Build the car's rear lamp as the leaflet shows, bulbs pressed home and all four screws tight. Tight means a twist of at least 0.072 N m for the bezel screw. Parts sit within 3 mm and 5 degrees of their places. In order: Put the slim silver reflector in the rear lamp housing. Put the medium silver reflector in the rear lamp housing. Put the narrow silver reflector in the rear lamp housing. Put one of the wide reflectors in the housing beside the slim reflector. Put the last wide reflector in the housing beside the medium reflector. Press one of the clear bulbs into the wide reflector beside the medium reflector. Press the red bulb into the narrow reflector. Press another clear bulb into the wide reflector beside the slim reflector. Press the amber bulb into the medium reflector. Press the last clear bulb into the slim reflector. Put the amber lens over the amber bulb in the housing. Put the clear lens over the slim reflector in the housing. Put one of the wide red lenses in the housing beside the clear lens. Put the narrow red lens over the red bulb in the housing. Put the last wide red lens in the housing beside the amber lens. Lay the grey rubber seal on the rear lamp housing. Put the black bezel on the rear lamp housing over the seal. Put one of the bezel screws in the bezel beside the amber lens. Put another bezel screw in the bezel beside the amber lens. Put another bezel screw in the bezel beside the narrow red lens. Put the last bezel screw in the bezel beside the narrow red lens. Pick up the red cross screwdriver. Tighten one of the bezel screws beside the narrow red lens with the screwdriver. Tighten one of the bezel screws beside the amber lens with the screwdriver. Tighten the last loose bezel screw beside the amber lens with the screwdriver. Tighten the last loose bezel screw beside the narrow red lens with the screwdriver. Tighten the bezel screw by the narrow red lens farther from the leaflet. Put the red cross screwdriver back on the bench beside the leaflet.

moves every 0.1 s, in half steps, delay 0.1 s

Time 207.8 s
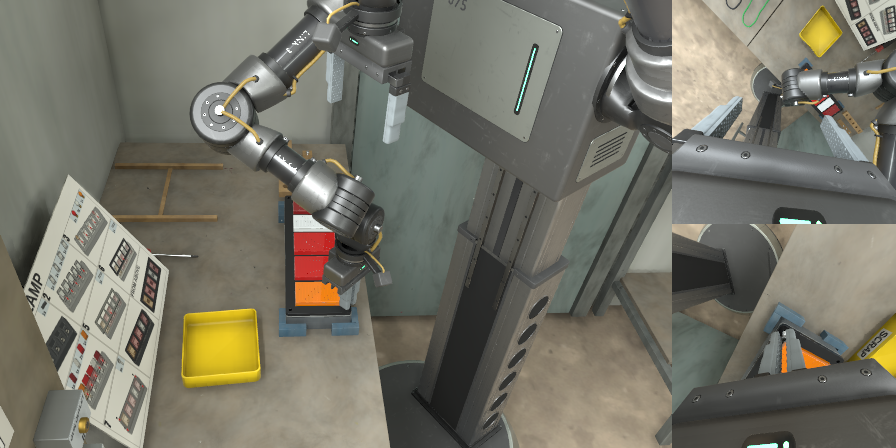C542 R527728444500600500434500425008e471636459 L523612425500600500440500580110e557519376

R500508500
R500508500
R500510500
R500510500
R500506500
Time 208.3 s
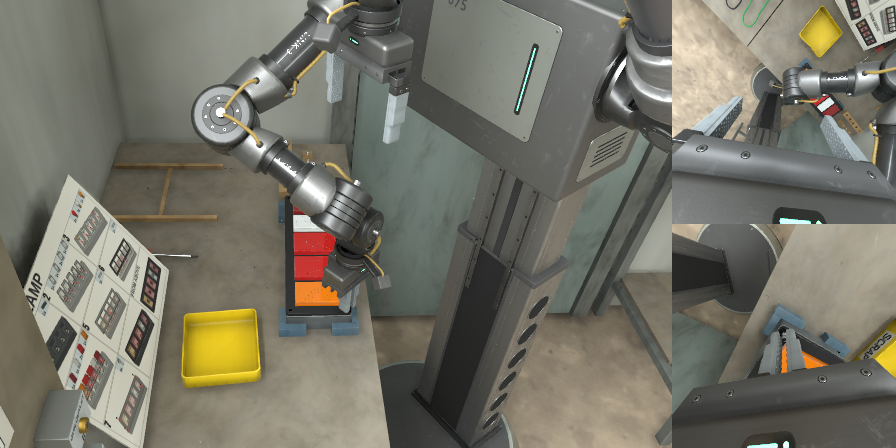C542 R527730444500600500434500425008e472637460 L523612425500600500440500580110e557519376

hold
hold
R498500500500498500514
R498500500500498500507
R498500500500500500500
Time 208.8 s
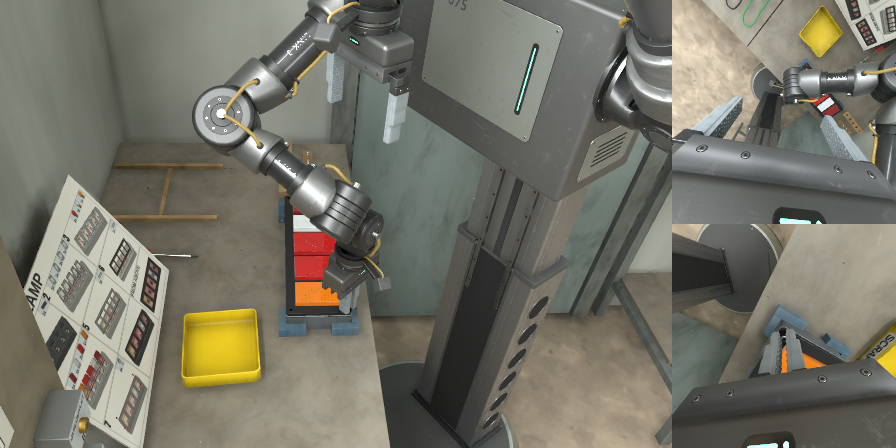C542 R527731444500600500434500424008e472638460 L523612425500600500440500580110e557519376

hold
R500498500
R500486502
R499472506500502500500
R497468518500506500500
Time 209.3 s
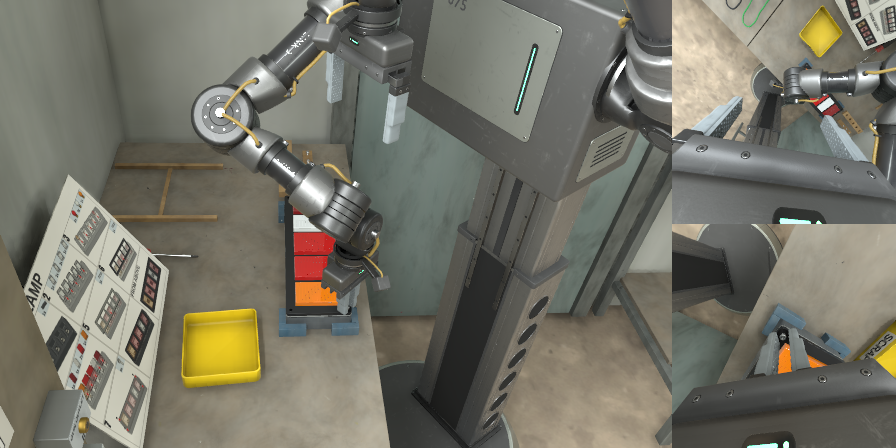C542 R526730444500600500434500425015e471637460 L523612425500600500440500580110e557519376

R495470534500510500500
R492482551500516500500
R489496567500520500500
R484500587500526500500e476512559
R481498602500530500505e468510574
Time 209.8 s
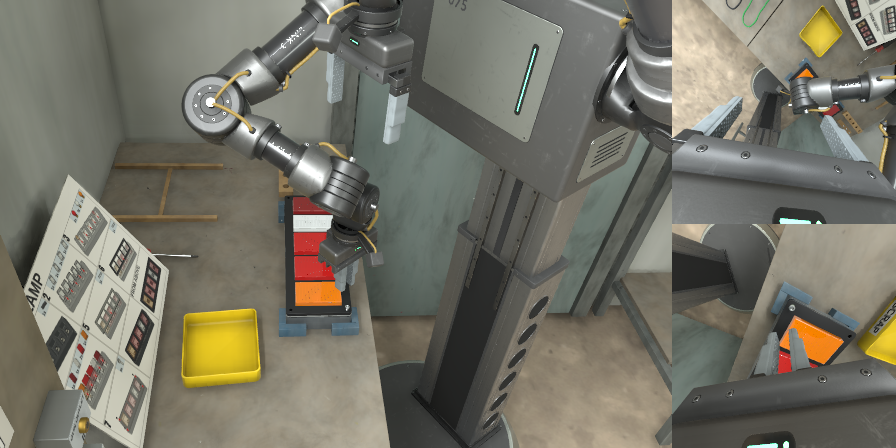C542 R525724455500600500426500433015e467636466 L523612425500600500440500580110e557519376

R478498612502532500500
R475500614502534500500
R478500610500534500500e470512657
R482498611500532500503e480508695
R482498611500532500500e496488724
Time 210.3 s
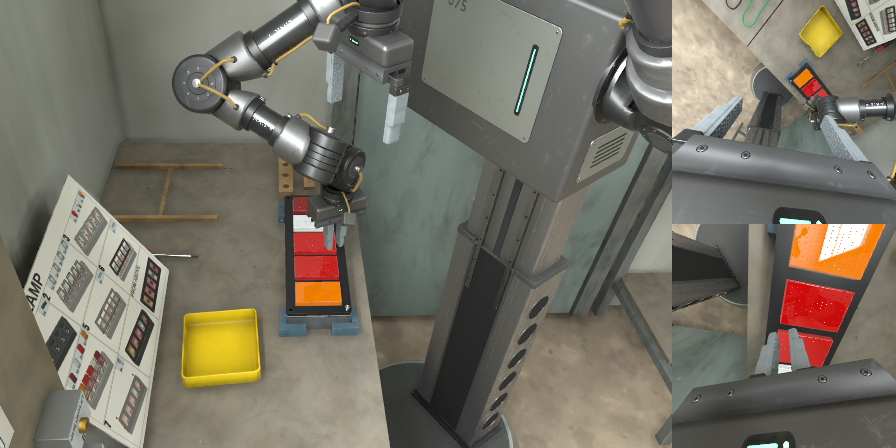C542 R519724483500600500409500458015e459639495 L523612425500600500440500580110e557519376

R480500608500534500500e517462744
R480498610500534500500e543438746
R478496608498532500500e562416719
R478496610498534500500
R477500606498534502500
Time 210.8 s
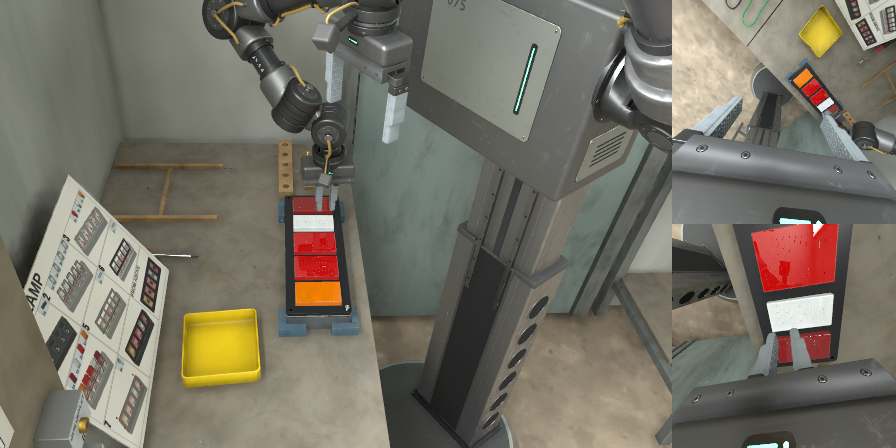C542 R515723514501600501401501488018e466627554 L522612426500600500440500580110e557519376

R477502606498532502504
R475502605498532502500
R474502607498534500500
R476502610498534500500
R481502602498530500500
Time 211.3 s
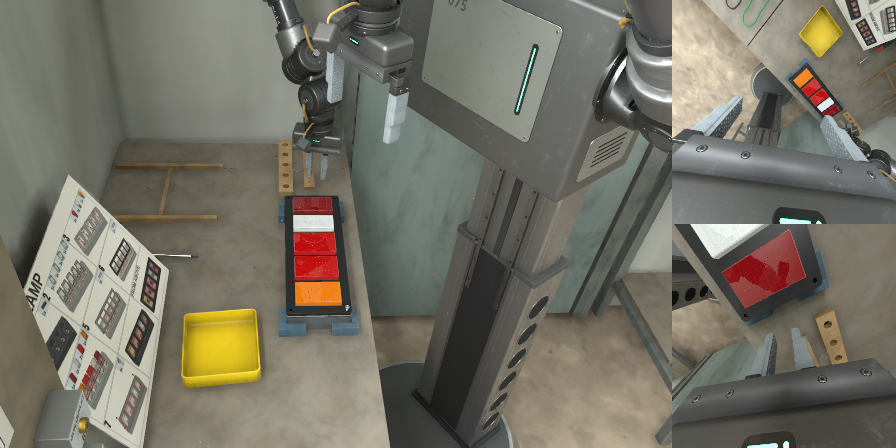C542 R509724543500600501402500519022e478606578 L523612425500600500440500580110e557519376

R485502591498528500500
R488504575500522500500
R491508557500516500503
R494520536500512500500
R497530520500508500496
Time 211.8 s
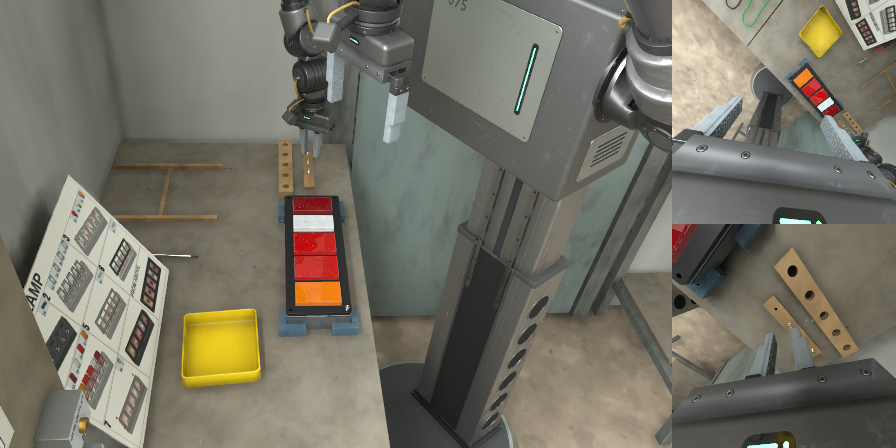C542 R505725566500600500409500541025e482598582 L523612426500600500440500580110e557519376

R499526506
R500514502
R500506500
hold
hold
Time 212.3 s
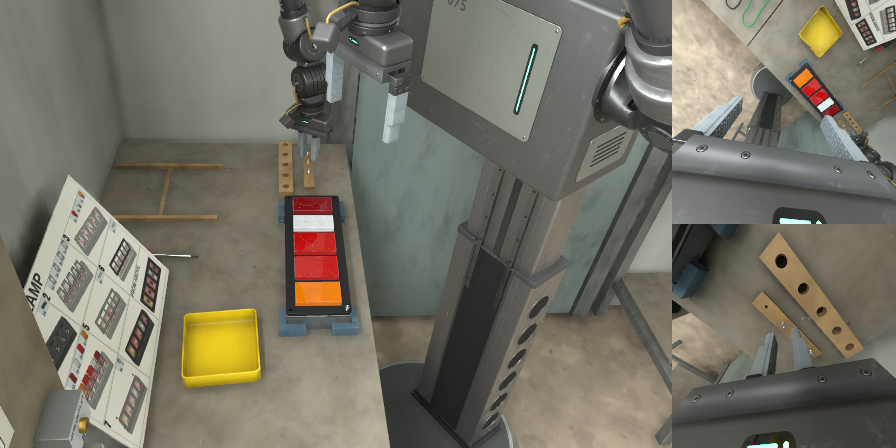C542 R504730568500600499410500544021e481602581 L523612426500600500440500580110e557519376

hold
hold
R502510500
R504522499
R504532499
R502538498502500500500
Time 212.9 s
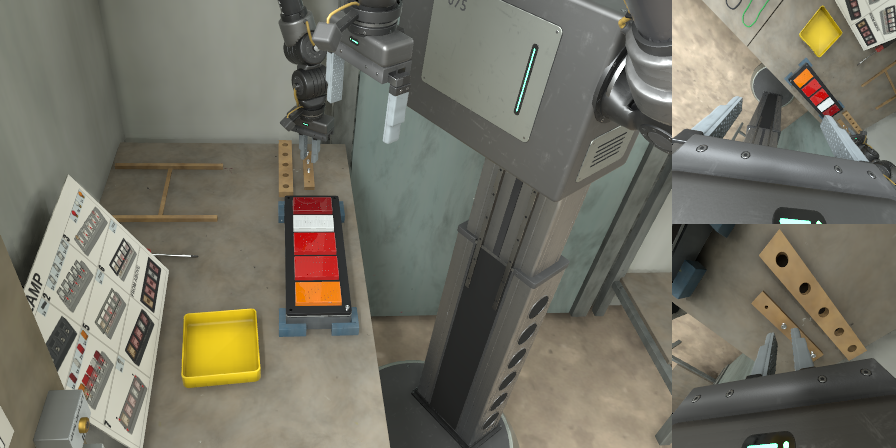C542 R505732569500600500410500544021e481605580 L523612425500600500440500580110e557519376

R500534500
R500526500
R502514500
R502506500
R502502500
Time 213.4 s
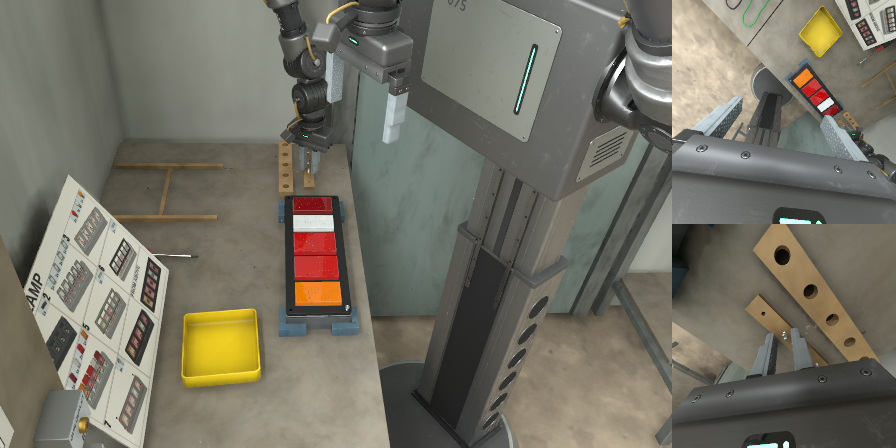C542 R505740568500600500410500544021e481612578 L523612425500600500440500580110e557519376

hold
hold
R500500498500500500479
hold
hold
hold
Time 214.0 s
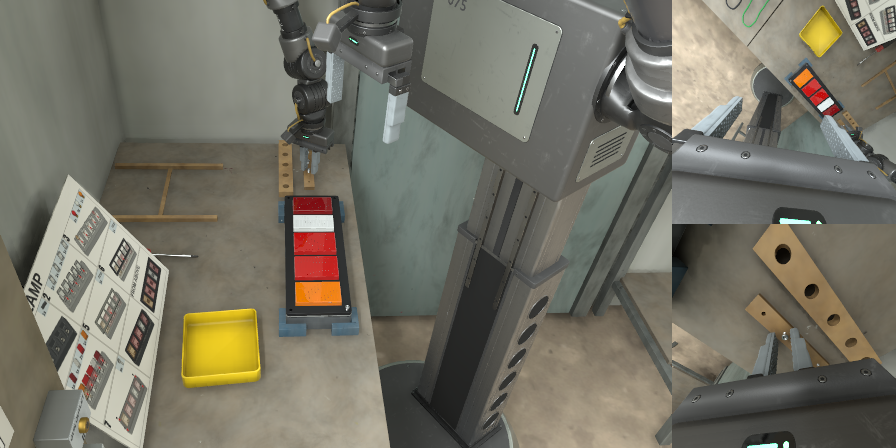C542 R505741568500600500410500544012e481613578 L523612425500600500440500580110e557519376

hold
R500500500
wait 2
R500486500
R500470502
R500450502
R502438498
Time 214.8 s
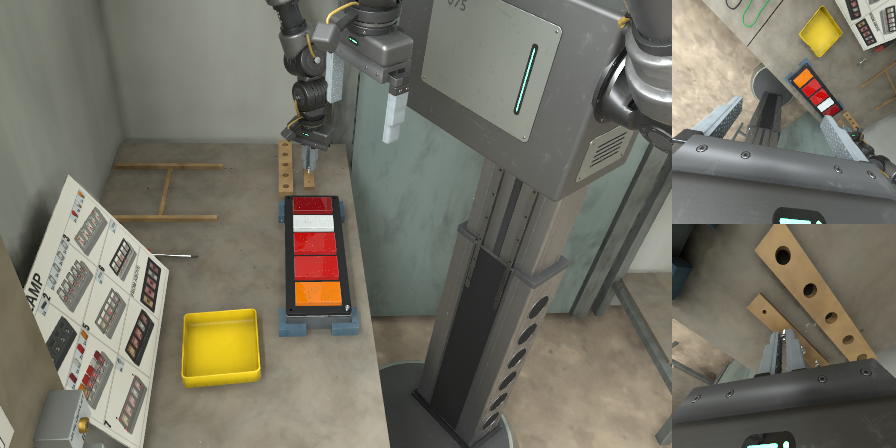C542 R505738569500600501410500544008e481610579 L523612425500600500440500580110e557519376

R501436494
R500442490
R498460475
R499478457498502500500
R498492439500504500500
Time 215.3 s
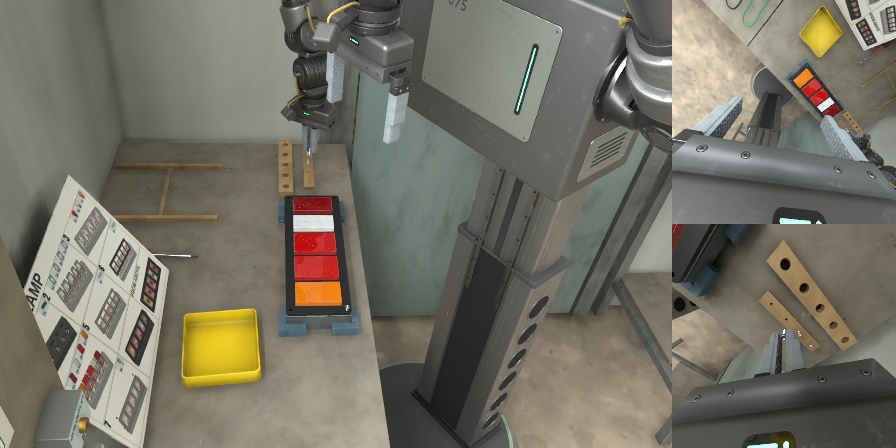C542 R505723566500600501410500544008e482596582 L523612425500600500440500580110e557519376

R498498425500506500500
R497500406500506500500
R499500396500506500500
R500500391500506500500e471554465
R500500387500506500500e463562451
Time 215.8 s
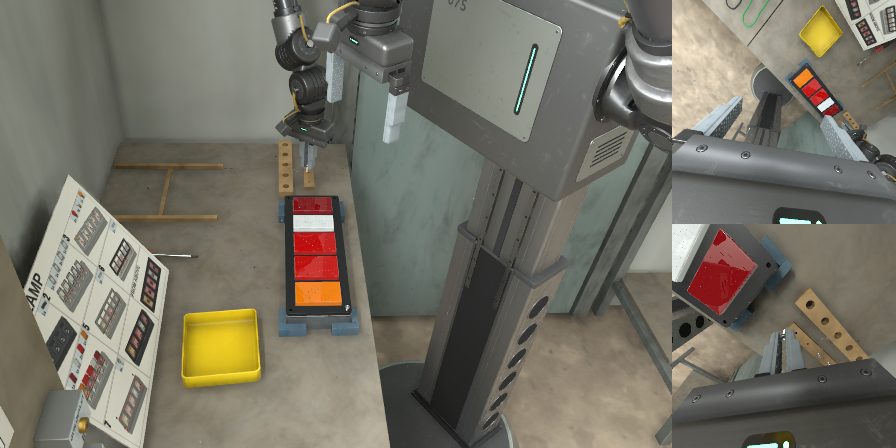C542 R504722542500600500413500549008e477605577 L523612425500600500440500580110e557519376

R496500386500506500500e456568436
R498502388500506498500
R498504390500506498500
R496502390502508500500
R496500390502508500500
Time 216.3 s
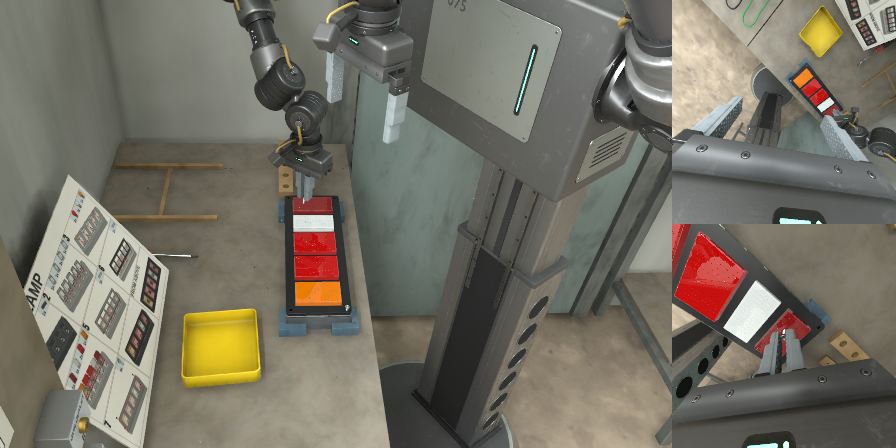C542 R503722511500600499416501554008e464624554 L523612426500600500440500580110e557519376

R495498392502506500500
R498498390502506500500
R497498392502508500500
R498500390500508500500e482514361
R497502392500508500500
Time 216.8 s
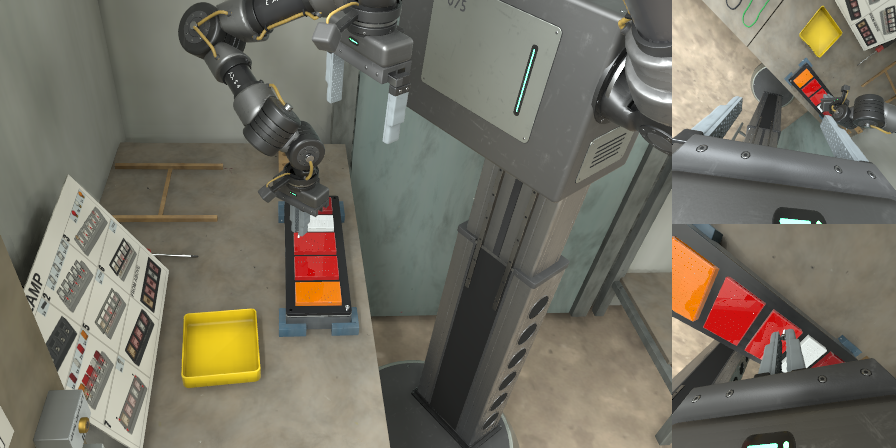C542 R501721485500600500419500559008e456633524 L523612425500600500440500580110e557519376

R497500392500506500500
R498498390500506500500e499486380
R498498402500506500500e503478395
R497498416500506500500e509486422
R498502435
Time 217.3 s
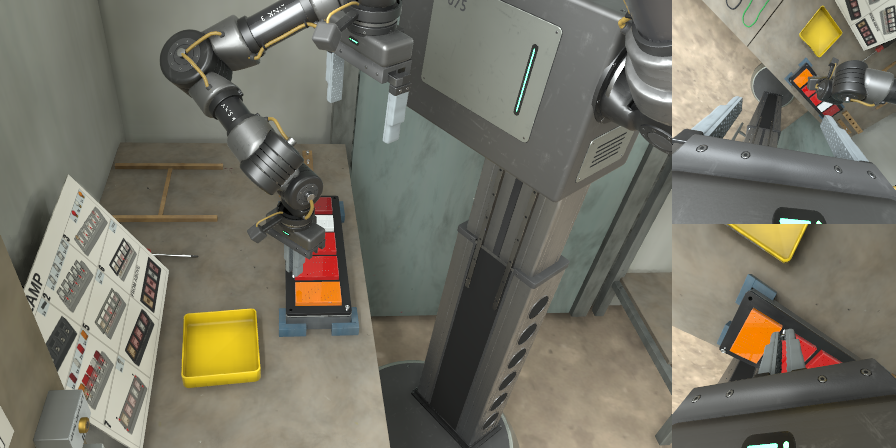C542 R500721456500600500423500564008e455631492 L523612425500600500440500580110e557519376

R498506447500502500500
R500512462498502500500
R500518474498502500500
R500518486
R499512496
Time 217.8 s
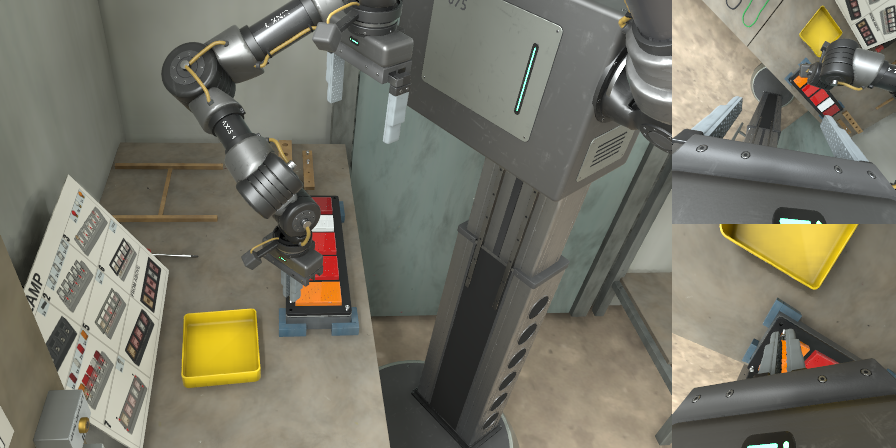C542 R499724443500600500425500566008e458632482 L523612425500600500440500580110e557519376

R500506500
hold
hold
hold
hold
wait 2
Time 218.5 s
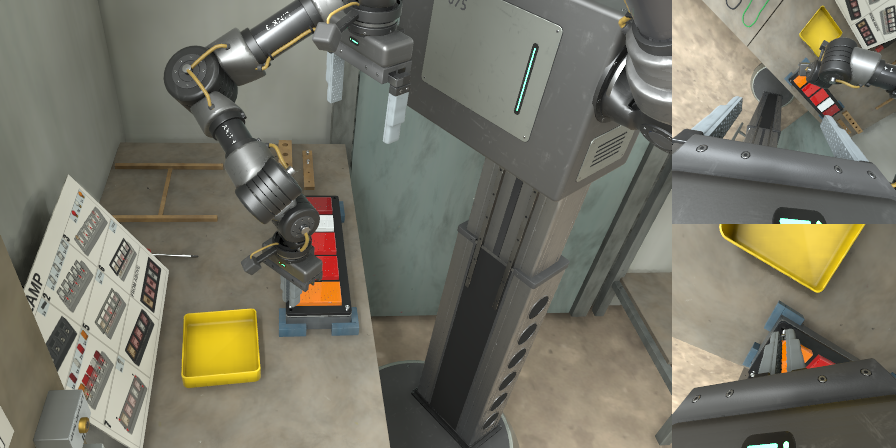C542 R499726442500600500425500566008e458633482 L523612425500600500440500580110e557519376

R500502500
R502504498
R504506499
R504506499
R502506500
R500506500
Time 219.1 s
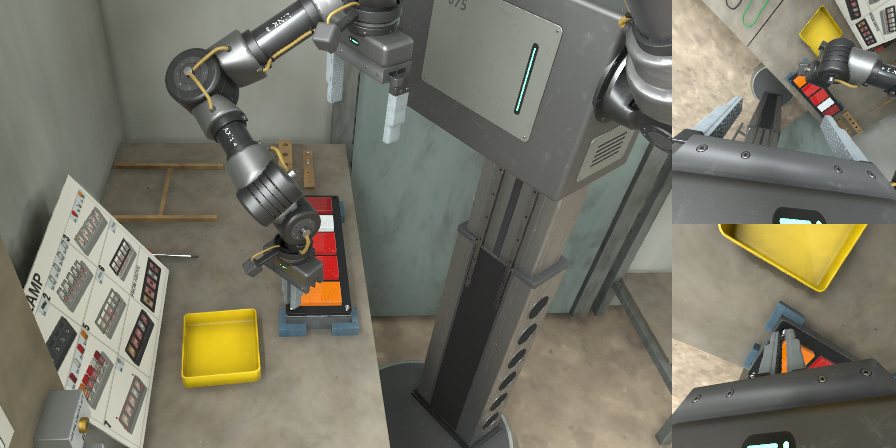C542 R500727442500600500425500566008e459634482 L523612425500600500440500580110e557519376

R500500500
hold
hold
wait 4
R498498500
R498494500
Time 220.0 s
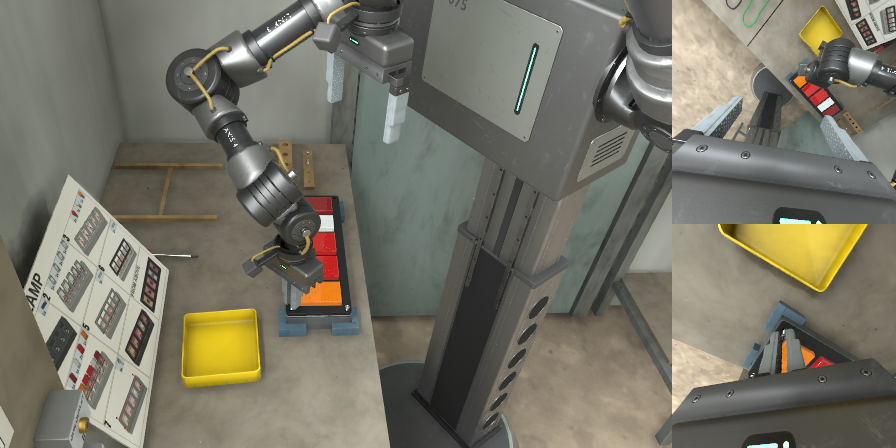C542 R500727442500600500425500566008e459634482 L523612425500600500440500580110e557519376

hold
R500496500
hold
hold
hold
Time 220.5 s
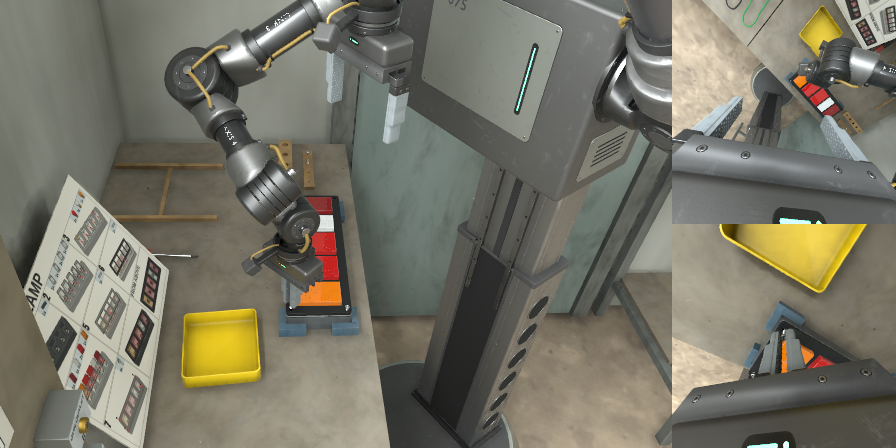C542 R499726442500600500425500566008e459634482 L523612425500600500440500580110e557519376

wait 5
R500504498
R500506498
R500506498
R500506498
R500508500
R500508500
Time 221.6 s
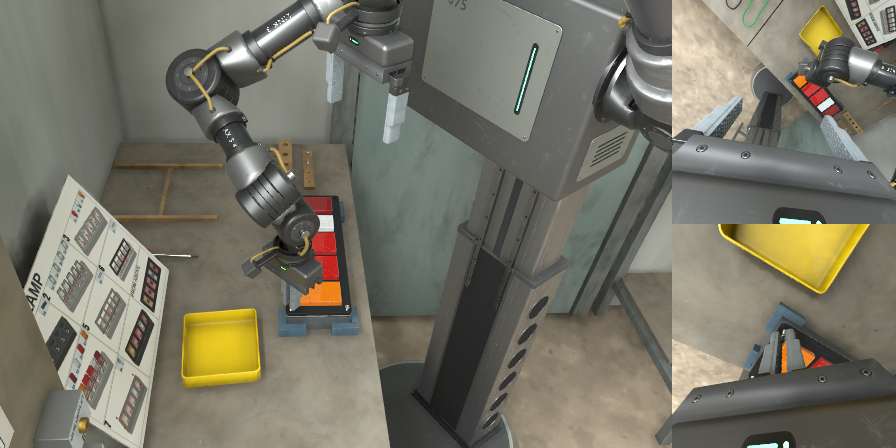C542 R499728442500600500425500566008e459634482 L523612425500600500440500580110e557519376

R500510502
R502510502
R502510502
R500506500
hold
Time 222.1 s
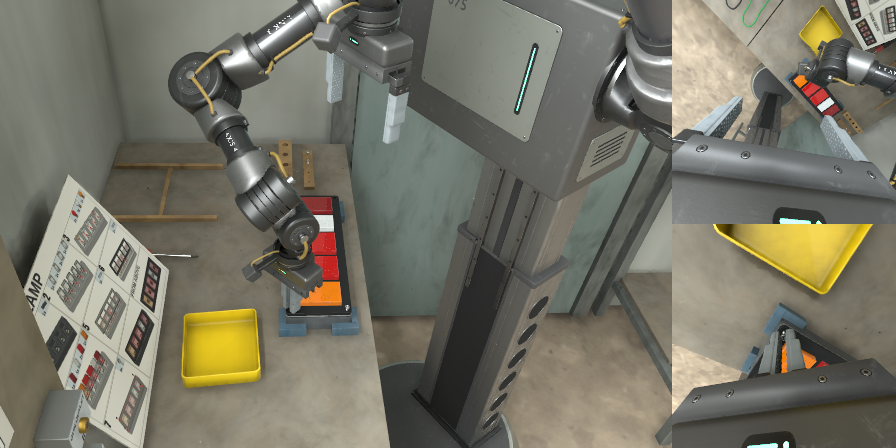C542 R500730442500600500425500566008e460636482 L523612425500600500440500580110e557519376

hold
R500500500500500500515
R500500500500500500507
hold
hold
R500498500
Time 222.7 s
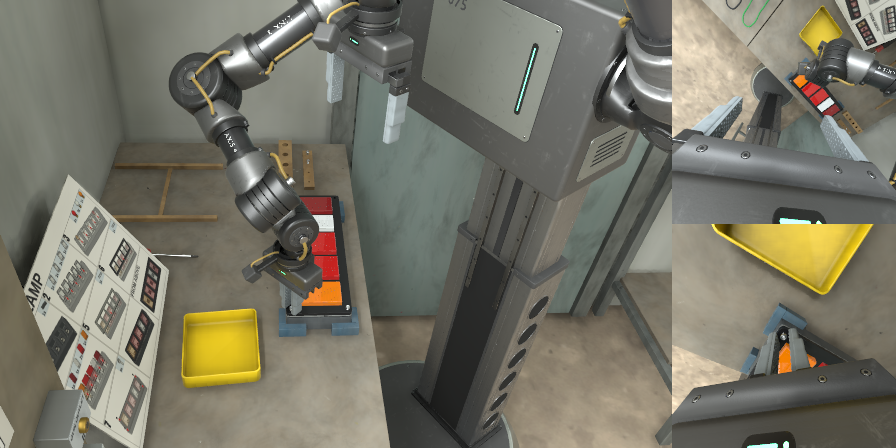C542 R499731442500600500425500566015e460636482 L523612425500600500440500580110e557519376

R500486500
R501474504
R501470518500496500500
R500474535500492500500
R502482553500488500500
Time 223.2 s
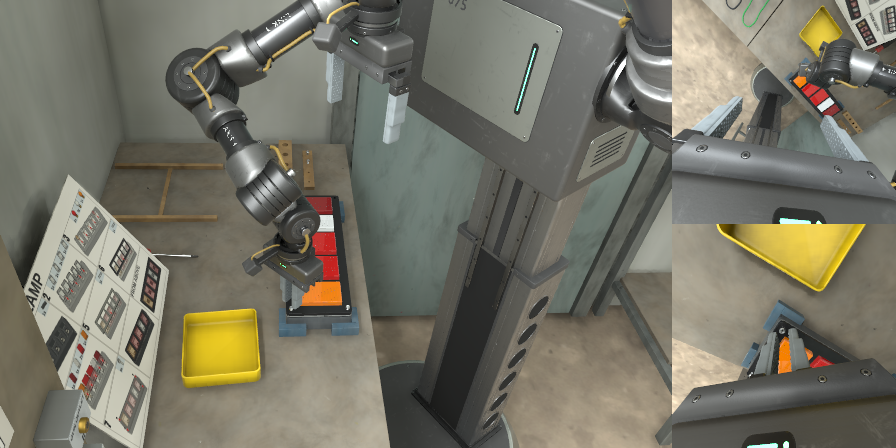C542 R500726444500600500424500565015e458634483 L523612425500600500440500580110e557519376

R503494567500484500504
R502502585502482500500
R500502601502478500500e485494583
R500502609500476500500e488492599
R500504613500476500500e493492618
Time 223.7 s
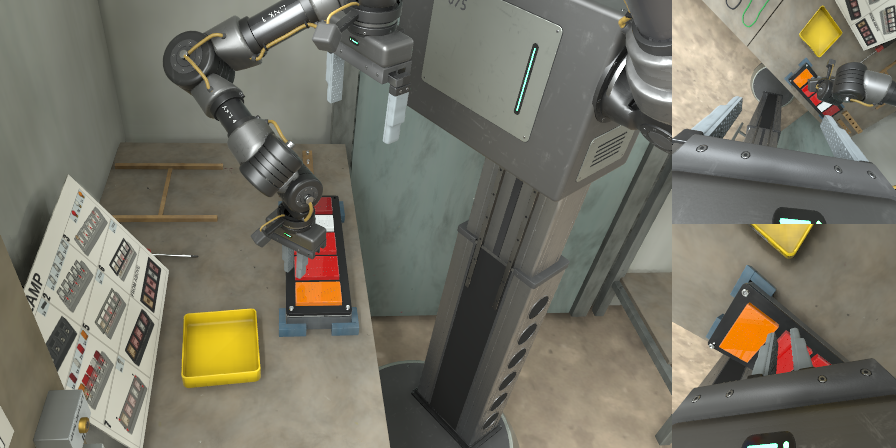C542 R500724463500600500415500553019e455633499 L523612425500600500440500580110e557519376

R500502613500476500500e502490626
R502502614500474500500e509482633
R506498610500474500503
R511496609500476500500
R508498611500476500496
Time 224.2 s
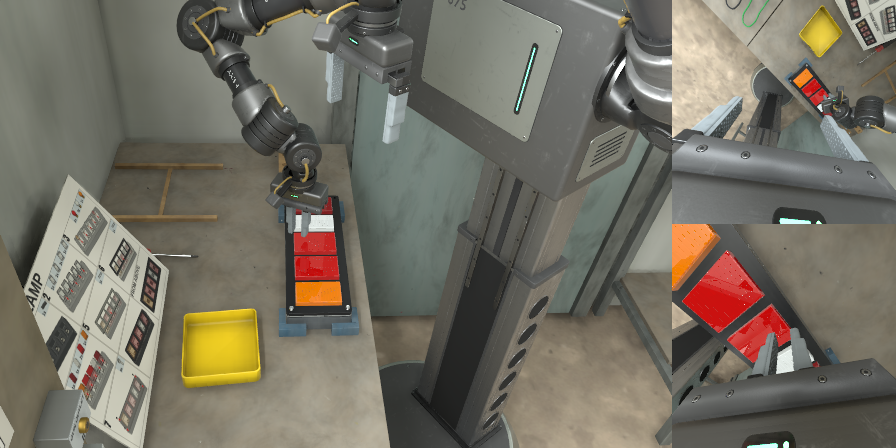C542 R501725494500600500405500531022e456629532 L523612425500600500440500580110e557519376

R502500612500476500497
R500500613498476500500
R498498613498474500500
R497496615500474500500
R502498612500474500500
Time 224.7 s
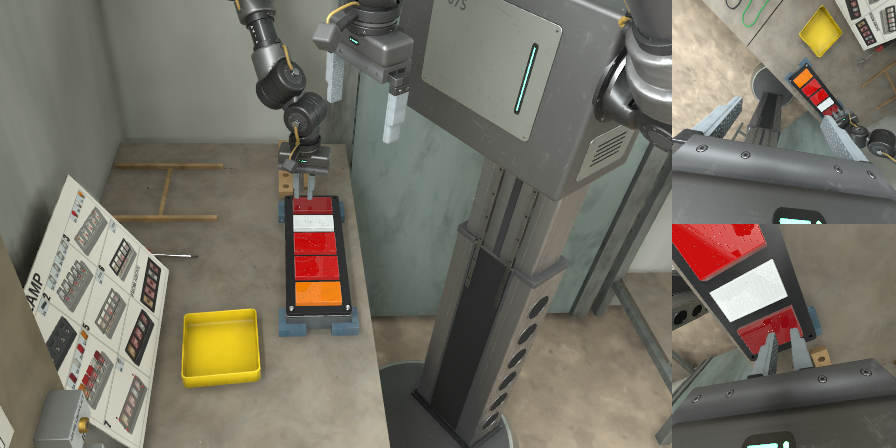C542 R502724524500600500400500510019e470614567 L523612426500600500440500580110e557519376

R502500610498474500500
R502500612498474500500
R502500610498476502504
R503498608500476502500
R504498602500476500500
